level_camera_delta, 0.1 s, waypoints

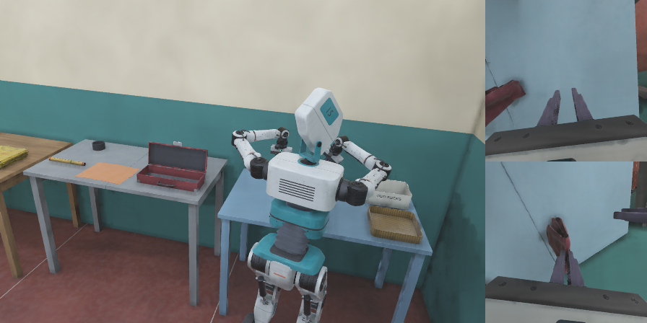R 537 906 1970, -25 89 37, -66 -44 61, 6. L 284 953 2029, 0 100 0, -95 0 31, 30. Base. Camera 1895, 2 40 91, 100 -5 0

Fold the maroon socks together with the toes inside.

R527528488497499497499 L501500499500500500500 B500500500
